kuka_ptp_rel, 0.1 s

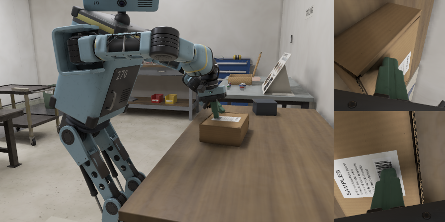R joints 118 8 -110 87 83 -70 -4, 525 3 87, 21 -1 -98, -97 7 -21, 0. L joints 87 48 -91 118 13 -42 -24, 535 105 86, 70 -47 -53, 44 -30 85, 0. Torso joints 436. Base. Camera 686 -1149 378, -31 92 -23, 95 31 -1

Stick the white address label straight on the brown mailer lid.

R: PTP_REL {A1 -0.01, A2 0.62, A3 -0.01, A4 0.18, A5 -0.07, A6 0.05, A7 -0.42}
R: GRIP(3.7)
L: PTP_REL {A1 -0.01, A2 0.03, A3 0.00, A4 -0.02, A5 0.00, A6 0.05, A7 0.00}
